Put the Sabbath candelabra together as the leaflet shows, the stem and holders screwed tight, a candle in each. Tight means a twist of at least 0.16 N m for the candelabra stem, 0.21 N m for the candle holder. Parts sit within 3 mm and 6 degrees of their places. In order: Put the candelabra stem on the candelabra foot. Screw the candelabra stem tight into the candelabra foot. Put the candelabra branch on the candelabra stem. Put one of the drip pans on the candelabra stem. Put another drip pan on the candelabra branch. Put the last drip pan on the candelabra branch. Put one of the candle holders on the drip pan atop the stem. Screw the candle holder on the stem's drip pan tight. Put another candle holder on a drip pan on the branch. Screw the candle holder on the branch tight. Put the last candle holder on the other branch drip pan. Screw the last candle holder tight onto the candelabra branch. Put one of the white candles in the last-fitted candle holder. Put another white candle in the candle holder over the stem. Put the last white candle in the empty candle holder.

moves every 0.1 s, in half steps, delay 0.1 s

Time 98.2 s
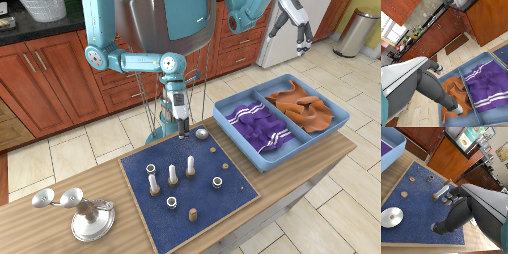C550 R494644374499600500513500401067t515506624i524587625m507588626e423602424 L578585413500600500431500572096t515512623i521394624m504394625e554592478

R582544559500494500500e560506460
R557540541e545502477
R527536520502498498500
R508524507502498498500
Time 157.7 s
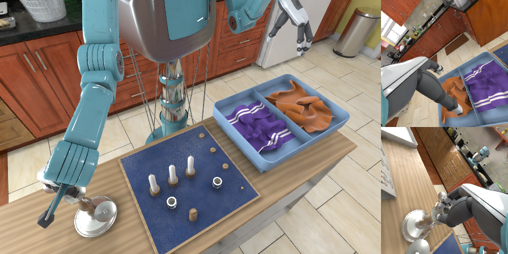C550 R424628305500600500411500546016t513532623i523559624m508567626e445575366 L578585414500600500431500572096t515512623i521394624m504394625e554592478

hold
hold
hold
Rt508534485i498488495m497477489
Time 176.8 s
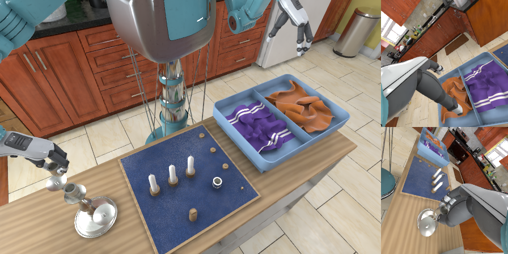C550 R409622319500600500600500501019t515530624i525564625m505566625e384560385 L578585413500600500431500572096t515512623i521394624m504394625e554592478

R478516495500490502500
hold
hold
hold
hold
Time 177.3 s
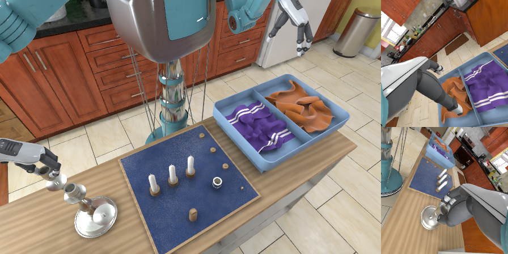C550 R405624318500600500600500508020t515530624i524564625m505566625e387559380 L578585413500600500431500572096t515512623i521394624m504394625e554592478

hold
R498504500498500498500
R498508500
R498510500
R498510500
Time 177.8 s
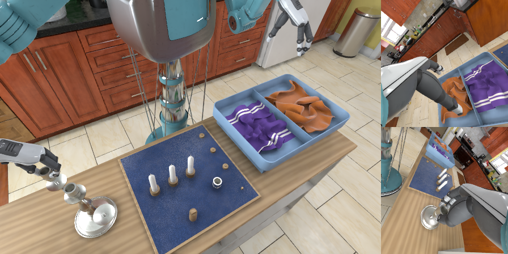C550 R405625318501600499600499508020t515530624i524564625m505566625e387559380 L578585413500600500431500572096t515512623i521394624m504394625e554592478

R498512500
R500512500
R500512500
R500512500
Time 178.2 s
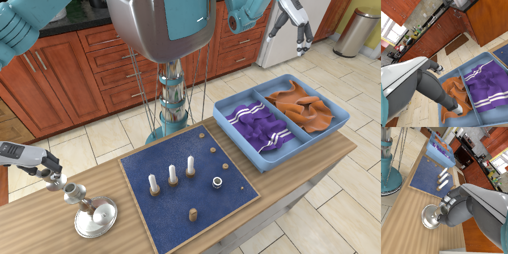C550 R405628318501600499600499508020t515530624i524564625m505566625e389560379 L578585413500600500431500572096t515512623i521394624m504394625e554592478

R500510498
R500508498
R500506500
R500506502
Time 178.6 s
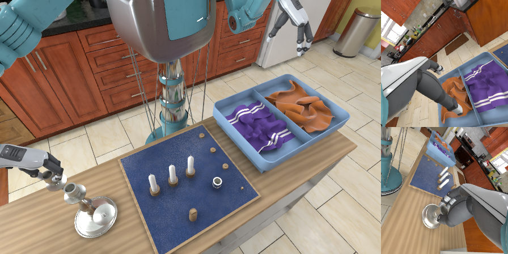C550 R404630318501600499600499508020t515530624i524564625m505566625e390561379 L578585413500600500431500572096t515512623i521394624m504394625e554592478

R500506500
R500500500
hold
hold
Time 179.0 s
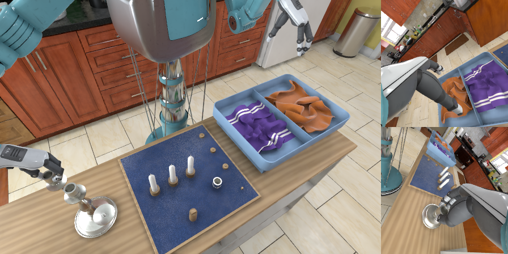C550 R405630318501600499600499508020t515530624i524563625m505566625e390562379 L578585413500600500431500572096t515512623i521394624m504394625e554592478

hold
hold
hold
Ri497488496m501490496
R500498500
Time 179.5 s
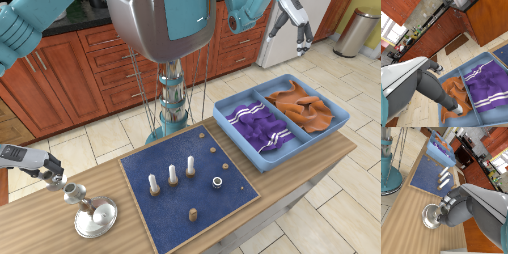C550 R405630318501600499600499508020t515530624i524563625m505566625e390562379 L578585413500600500431500572096t515512623i521394624m504394625e554592478

R500494500
R500492500
R500492500
R500494500
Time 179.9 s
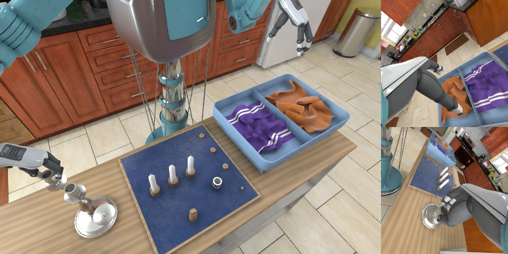C550 R405629318501600499600499508020t515530624i524563625m507566625e390561379 L578585413500600500431500572096t515512623i521394624m504394625e554592478

hold
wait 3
R502500500
R504500502500500502500
R506502502
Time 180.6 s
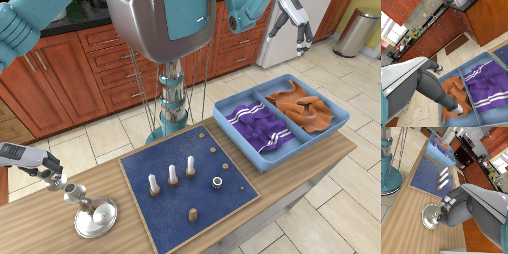C550 R405629318501600499600499508020t515530624i524563625m507566625e389561379 L578585413500600500431500572096t515512623i521394624m504394625e554592478

hold
R500504500t503523492
R498506500
R500508500
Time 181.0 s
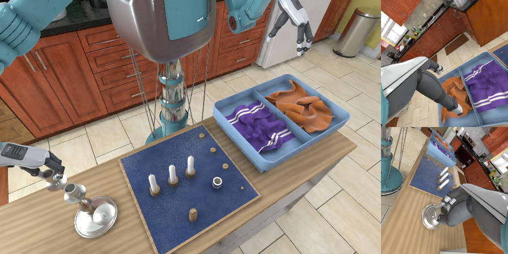C550 R405629318500600499600500508020t515530624i524563625m507566625e389561380 L578585413500600500431500572096t515512623i521394624m504394625e554592478

R500506500
R500506500
R500508498
R500508498
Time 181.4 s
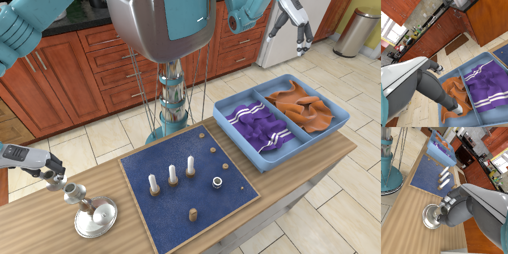C550 R405631319500600499600500508020t515530624i524563625m507566625e390562379 L578585413500600500431500572096t515512623i521394624m504394625e554592478

R500506500
R500504500
R500500500
hold
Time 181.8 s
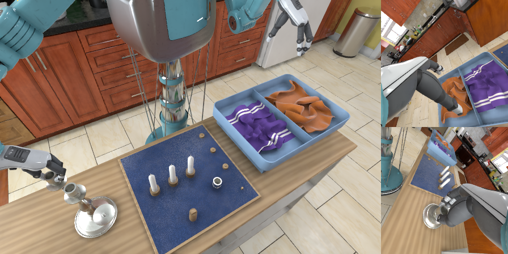C550 R405632318500600499600500508020t515530624i524563625m507566625e391562379 L578585413500600500431500572096t515512623i521394624m504394625e554592478

hold
hold
hold
hold
R502502500500536500500
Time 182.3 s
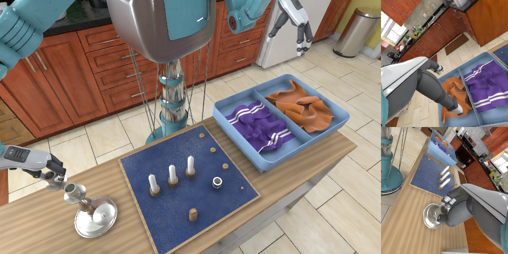C550 R405632318500600499600500508020t515530624i524563625m507566625e390562379 L578585413500600500431500572096t515512623i521394624m504394625e554592478

R504502500500570500500t504532486i497484494m499485494
R502500502500588500500t504536484i497482494m499485494
R502500500500596500500t504536483i497482493m499484493
R502500500498600500500
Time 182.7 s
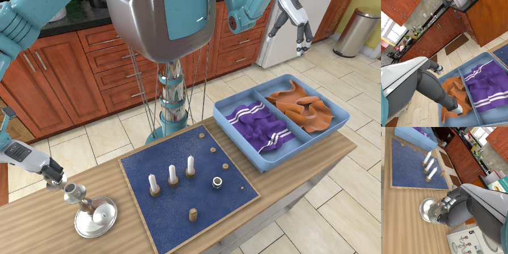C550 R405632319499600500595501468019t515530624i524563625m506566624e383564391 L578585414500600500431500572096t515512623i521394624m504394625e554592478

R502500500498598498500t505534484e487530579
R502500500498592498500t504532486i497484494m500485494e510554569
R502500498498592498500t504529488i497485495m500486495
R502500498500596500500t504528489i498486495m500487495e541566540
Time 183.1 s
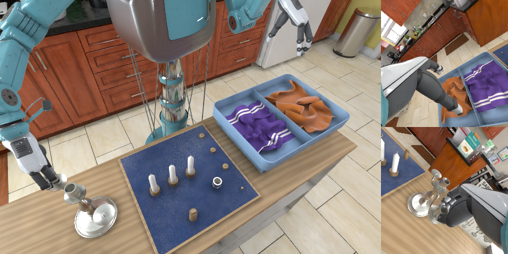C550 R406632319499600500545501411019t514531624i523563625m506566625e379570407 L578585413500600500431500572096t515512623i521394624m504394625e554591478

R502500498500600500500t504527489m500488495
R502502498500606500500t504525490i498487495
R502502498500614500500t504524491m500489495
R500502498500618500500i497488496m500489496
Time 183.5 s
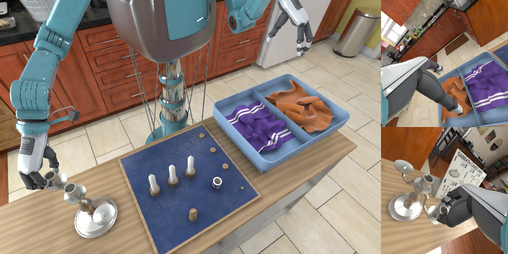C550 R406632318500600500472500404020t514530624i524563625m507566625e391585413 L578585413500600500431500572096t515512623i521394624m504394625e554591478

R500502498500618502500t504526490i497486495m500488495
R500502498502618502500t504529488i497485495m499487495
R500502498502618500500t504530488m499486495e599506414
R498502498502618500500t504531487i498484494m499486494
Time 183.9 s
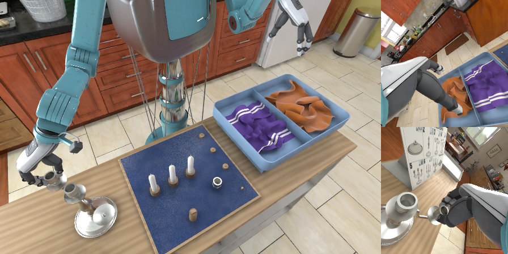C550 R406632318500600499409500458020t515530624i523564625m506566624e413595402 L578585413500600500431500572096t515512623i521394624m504394625e554592478

R498502498502618500500t503524491i498488496m500489496
R498502500502618500500t501509498i499496499m500496499
R500500500504602500500t500499500i500501500m500501500
R502500502502524500500i500502500m500502500
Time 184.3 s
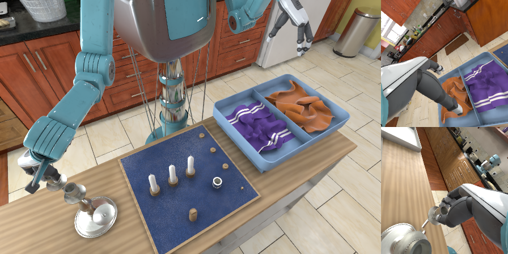C550 R406632317500600499409501540021t514529624i523564625m506566625e431590383 L578585413500600500431500572096t515512623i521394624m504394625e554591478

R502500504500438502500t501499500i500502500m500502500e465536554
R502500506500394502500t501498500i500502500m500502500
R502500506502386500500t500493500i500506500m500505500
R500500502502386498500t500492499i500507500
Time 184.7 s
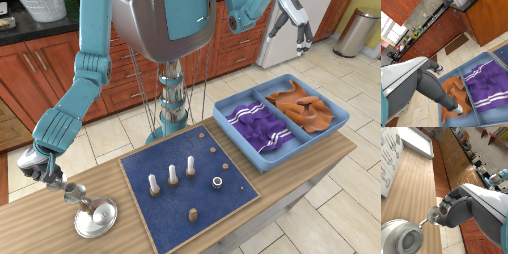C550 R406632318499600500400499500027t515526624i523567625m506569625e427593388 L578585414500600500431500572096t515512623i521394624m504394625e554592478

R500500500500386500500t500494500m500503500e403502586
R498500502500386500500t500498500i500502500
R498500502500384498500
R500500500500384498500
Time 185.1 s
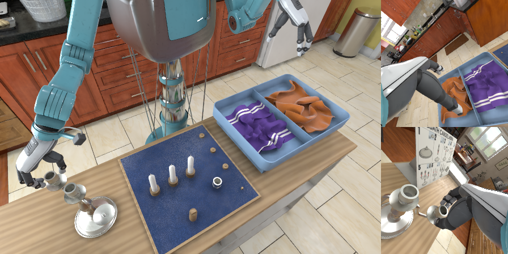C550 R406632319499600500432500427038t515520624i523573625m506573625e408594406 L578585413500600500431500572096t515512623i521394624m504394625e554592478

R500500500500386498500
R498500500500388498500
R498500498500390498500
R498498498500398498500
